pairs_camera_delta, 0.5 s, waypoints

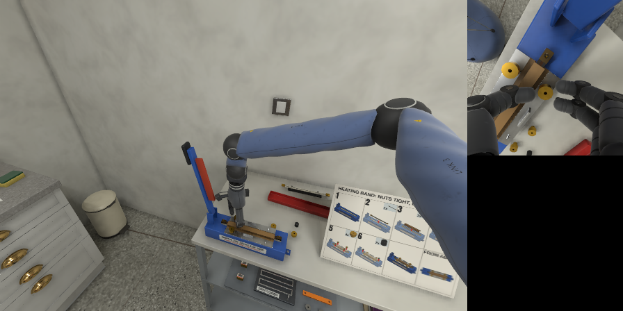R 13 269 851, 1 84 54, -20 -53 82, 28, tips 0 -26 159, 15 25 161, -15 25 160. Camera 767, 0 -84 -54

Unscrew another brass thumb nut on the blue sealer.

position x=+0 y=+0 z=+0 rotation rx=+0.2 ry=-0.2 rz=-0.1 grip=-16 thumb thumb_x=+0 thumb_y=+3 thumb_z=+0 index index_x=+0 index_y=-12 index_z=+0 middle middle_x=+0 middle_y=-10 middle_z=+0
